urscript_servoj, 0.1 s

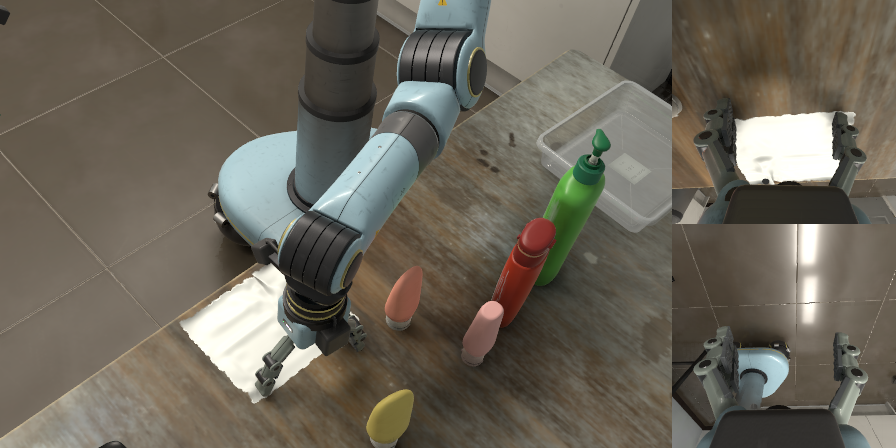R joints 53 0 32 0 -83 0, 628 -241 718, 0 0 -100, 0 -100 0, 104. L joints 43 28 51 22 -94 65, 552 500 761, 0 -2 -100, 99 -13 0, 104. Torso joints 410. Camera 877 803 1576, -48 -42 -77, -72 69 7
servoj([0.9327, -0.0003, 0.5652, -0.0005, -1.4455, 0.0004]) # right
rq_move(0) # right
servoj([0.7455, 0.4825, 0.8888, 0.3812, -1.6434, 1.1397]) # left
rq_move(0) # left
set_torso([0.410])

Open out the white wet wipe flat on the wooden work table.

servoj([0.9338, -0.0006, 0.5636, -0.0007, -1.4452, 0.0005]) # right
servoj([0.7143, 0.4732, 0.9397, 0.3783, -1.6691, 1.1665]) # left
